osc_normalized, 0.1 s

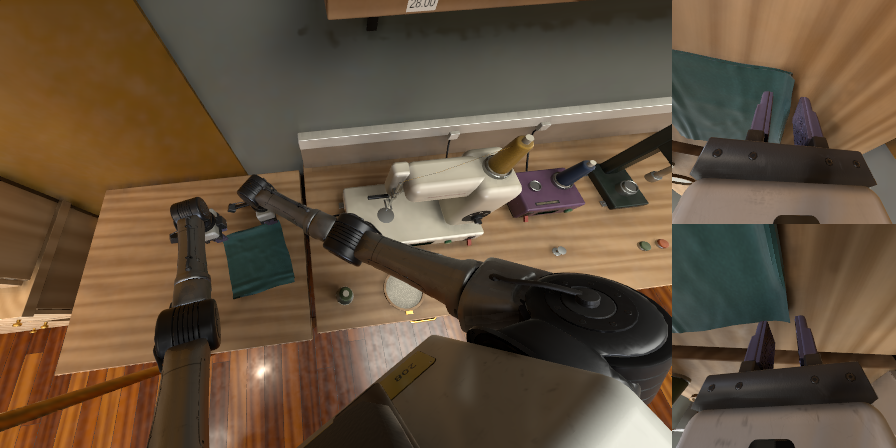R 602 -14 66, -4 2 -100, 96 -27 -5, 28. L 642 163 65, -4 1 -100, 96 -27 -5, 28. Base. Head -34 69. Camera 206 -31 813, 30 -20 -93, -56 -83 0

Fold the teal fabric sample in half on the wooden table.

[-0.001, 0.001, 0.059, 0.000, 0.000, 0.000, 0.40, -0.002, -0.001, 0.061, 0.000, 0.000, 0.000, 0.41, 0.000, 0.000, 0.000, 0.000, 0.000]
